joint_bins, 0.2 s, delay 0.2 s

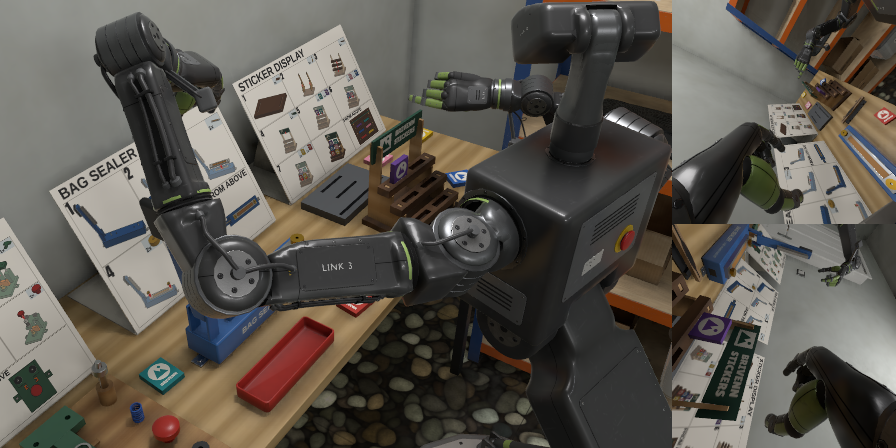R joints 9 51 1 138 58 -38 -57, 465 -196 271, 96 4 -27, 4 96 29, 40, tips 15 9 124, 15 85 126, 6 43 74, -10 40 66, -22 39 60. L joints 116 71 -68 82 124 -95 -54, 425 372 442, 37 -6 -93, -23 96 -15, 40, tips 15 -9 125, 15 -84 126, 6 -44 74, -10 -40 66, -22 -39 60. Torso joints 381. Base. Camera -406 836 946, 60 -53 -60, -67 -75 0

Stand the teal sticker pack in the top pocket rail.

148 138 135 115 144 110 153 107 128 128 128 128 128 128 128 128 128 128 128 128 128 128 128 113 128 125 107 125 128 103 106 128 128 128 128 128 128 128 128 128 128 128 128 128 128 128 128 128 128 128
